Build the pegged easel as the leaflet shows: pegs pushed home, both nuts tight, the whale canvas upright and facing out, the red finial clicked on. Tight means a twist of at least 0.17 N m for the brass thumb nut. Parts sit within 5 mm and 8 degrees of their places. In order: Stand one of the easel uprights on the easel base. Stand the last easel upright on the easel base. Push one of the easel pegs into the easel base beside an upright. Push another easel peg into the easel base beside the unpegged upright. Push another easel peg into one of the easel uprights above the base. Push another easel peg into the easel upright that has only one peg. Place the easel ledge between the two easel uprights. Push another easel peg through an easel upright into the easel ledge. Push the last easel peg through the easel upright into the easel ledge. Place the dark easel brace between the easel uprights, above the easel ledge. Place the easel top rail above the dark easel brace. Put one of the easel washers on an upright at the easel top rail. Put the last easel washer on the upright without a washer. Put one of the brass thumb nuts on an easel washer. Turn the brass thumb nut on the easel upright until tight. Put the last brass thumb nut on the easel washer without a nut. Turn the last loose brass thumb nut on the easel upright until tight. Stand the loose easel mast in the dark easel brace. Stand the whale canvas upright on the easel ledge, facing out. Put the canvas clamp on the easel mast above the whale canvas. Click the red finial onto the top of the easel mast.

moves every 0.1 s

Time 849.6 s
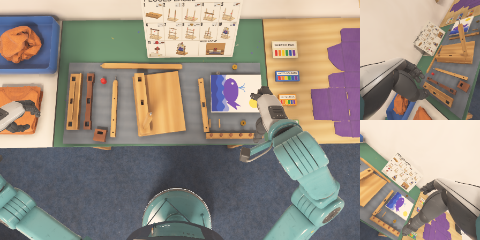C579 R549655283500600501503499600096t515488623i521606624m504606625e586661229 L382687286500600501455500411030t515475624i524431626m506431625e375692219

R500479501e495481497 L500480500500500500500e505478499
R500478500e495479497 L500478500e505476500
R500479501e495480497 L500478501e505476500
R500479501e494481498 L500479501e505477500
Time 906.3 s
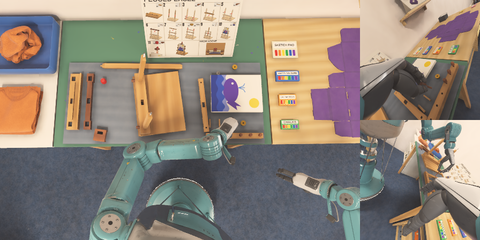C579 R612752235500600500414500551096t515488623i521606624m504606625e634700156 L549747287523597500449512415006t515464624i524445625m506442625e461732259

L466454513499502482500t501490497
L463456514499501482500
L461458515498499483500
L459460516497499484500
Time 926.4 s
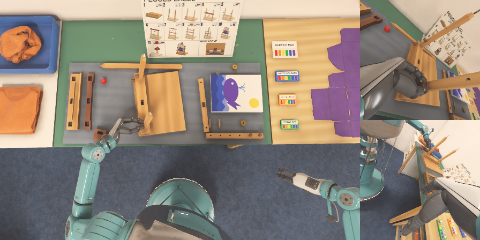C579 R612752235500600500414500551096t515488623i521606624m504606625e634700156 L458757294596524514524452416008t515468624i524444626m506445624e407742194

Lt500503500i500497500m500496500
Lt500506500i500491500m500490501
Lm500489501
Lm501489501
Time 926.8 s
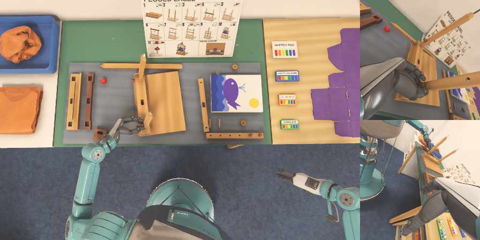C579 R612752235500600500414500551096t515488623i521606624m504606625e634700156 L458757293596524514524452416018t515471624i524439625m506439624e407742194

Lt500499500m501492501
L494499499
L482496498499500501500
L468494499496497504500m500502500
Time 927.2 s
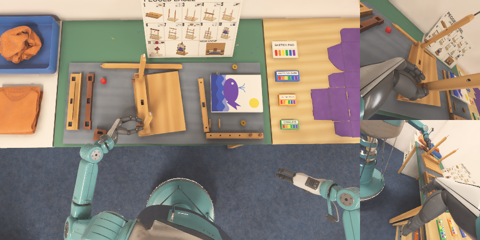C579 R612752235500600500414500551096t515488623i521606624m504606625e634700156 L455756293596524514524452416025t515472624i524435625m507430625e405740193

L457493504493493509500m500504500
L453495509491491512500m500505500
L454497514490491514500
L457499517490490514500
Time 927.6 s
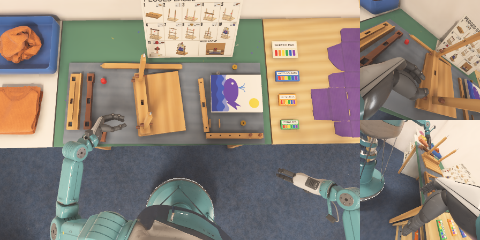C579 R612752235500600500414500551096t515488623i521606624m504606625e634700156 L436755297589541520541447426022t515472624i524434625m507434625e396733196

L459500519490490514500
L461501519491490514500
L463501519491490514500
L465501519490490514500t500506500i500494500m500494500
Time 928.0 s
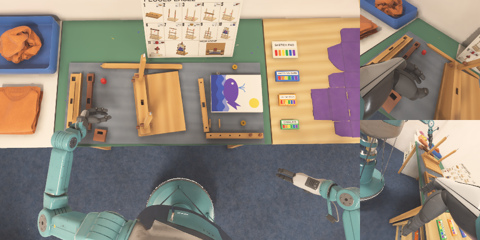C579 R612752235500600500414500551096t515488623i521606624m504606625e634700156 L419756305576560525561448440022t515472624i524434625m507435625e390726205

L466502519490491515500t500512500i500489500m500488500
L467503518490491515500t500516500i500484500m500484500e487476529
L469503517490490515500t500516500i500485500m500484500
L470504516490490515500
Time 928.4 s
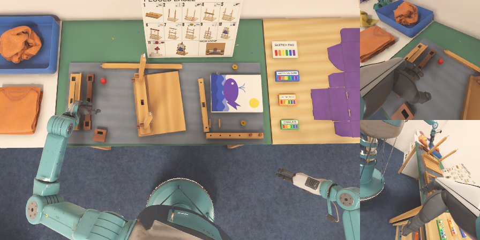C579 R612752235500600500414500551096t515488623i521606624m504606625e634700156 L406758311560576524576454455047t515484624i524422626m507422625e385717217

L471504516491491514500
L472505515491491514500
L472507515490491515500
L473508514490490515500
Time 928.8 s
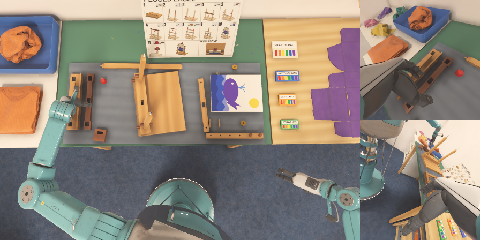C579 R612752235500600500414500551096t515488623i521606624m504606625e634700156 L392761319538591519591468474063t515492624i524415625m507414625e384708230

L473508513491490515500
L474511511491491515500
L477514511490491515500
L482516510490491514500
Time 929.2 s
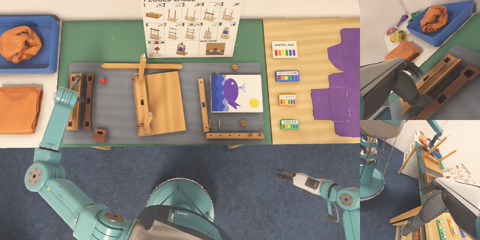C579 R612752235500600500414500551096t515488623i521606624m504606625e634700156 L379765323515598509598486490063t515492624i524415625m507414625e390708243

L487519508491491514500
L493516505493494511500
L498509502
L500503500499500502500
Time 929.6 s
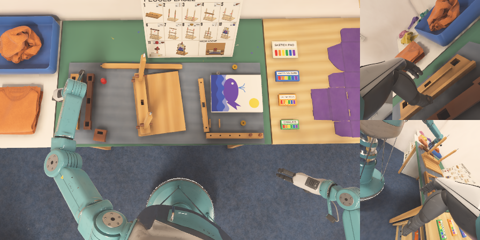C579 R612752235500600500414500551096t515488623i521606624m504606625e634700156 L375771325501600500600499500063t515492624i524415625m507414625e400713252

hold
hold
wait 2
L501500500
hold
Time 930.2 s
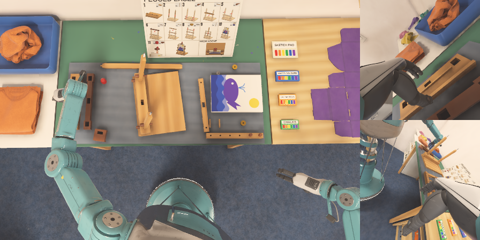C579 R612752235500600500414500551096t515488623i521606624m504606625e634700156 L375771325500600500600500500063t515492624i524415625m507414625e400713252

hold
hold
L500510500
L499519500
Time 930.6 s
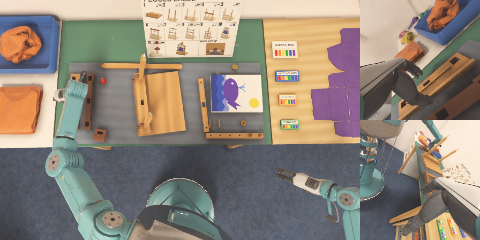C579 R612752235500600500414500551096t515488623i521606624m504606625e634700156 L375774325500600500600500500063t515492624i524415625m507414625e401714252

L499523500
L500519500
L500511500
L500504500
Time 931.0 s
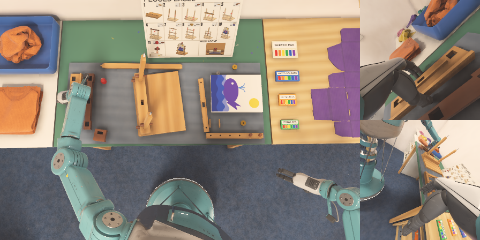C579 R612752235500600500414500551096t515488623i521606624m504606625e634700156 L375780325500600500600500500063t515492624i524415625m507414625e404717253

hold
Lt501496500i500503500m500503500
Lt501494500i500505500m500505500
L500500500500499500500
Lt500495500i500505500m500505500
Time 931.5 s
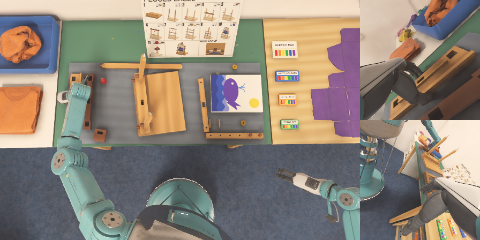C579 R612752235500600500414500551096t515488623i521606624m504606625e634700156 L375780325500600500600500501054t515488624i524419625m507418625e404717253

Lt500501500i500505500m500505500
Li499500500m500505500
Lt500493500i499503500m500502500
Lt501484498i499505499m500504498
Lt501477497i499509499m499507498
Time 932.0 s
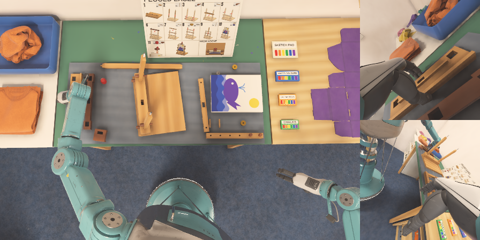C579 R612752235500600500414500551096t515488623i521606624m504606625e634700156 L375780325500600500600500501051t515486624i524421625m507420625e404717253

Lt501480497
Lt501479497i499512499m499510498
Lm500511498
hold
Lm500510498
L500493501500502500500
L501482501500505501500
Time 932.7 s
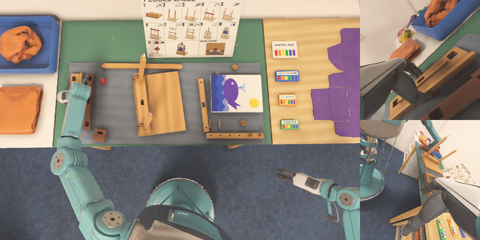C579 R612752235500600500414500551096t515488623i521606624m504606625e634700156 L375778325500600500600500499050t515486625i524421626m507421625e403716253

L502472503500510502500
L504470507500515503500
L507471511500518503500
L511472513500519503500
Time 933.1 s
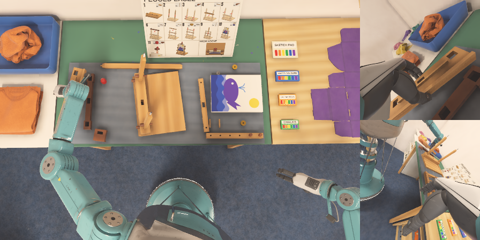C579 R612752235500600500414500551096t515488623i521606624m504606625e634700156 L377766329496600501597505477050t515486625i524421626m507421625e397712250

L513473513499520502500
L515474512499520502500
L517475512499519502500
L518476512500519502500
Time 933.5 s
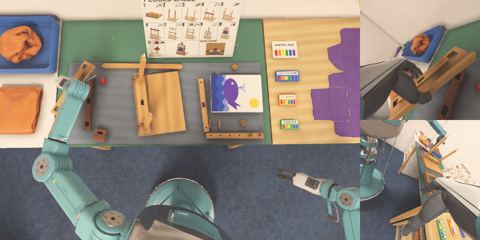C579 R612752235500600500414500551096t515488623i521606624m504606625e634700156 L384756334492600501587507451050t515486625i524421626m507421625e394707249

L519476511499519502500e493485498
L521476509499519502500e494486499
L522475508499519502500
L523476507499520501500
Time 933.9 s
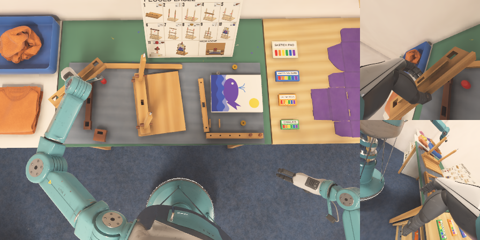C579 R612752235500600500414500551096t515488623i521606624m504606625e634700156 L392746338489599502569509429050t515486625i524421626m507421625e392702249

L523476507499519501500
L523477505498519501500
L523477504498519501500
L524477504498519501500
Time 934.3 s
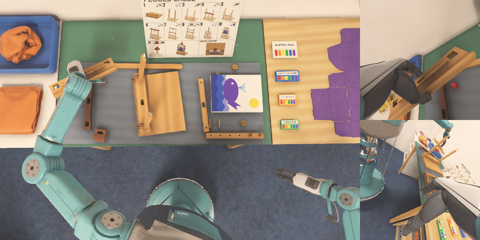C579 R612752235500600500414500551096t515488623i521606624m504606625e634700156 L402737340488599503547508412050t515486625i524421626m507421625e391699249

L525478503498519501500
L526478502498520501500
L525478501498520501500
L525478500497519501500
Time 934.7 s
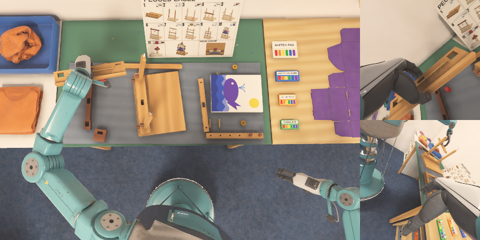C579 R612752235500600500414500551096t515488623i521606624m504606625e634700156 L412727340487599503520506402050t515486625i524421626m507421625e392697250

L525479499497519501500
L526479499497519501500
L526479499497519501500
L526479498497519501500
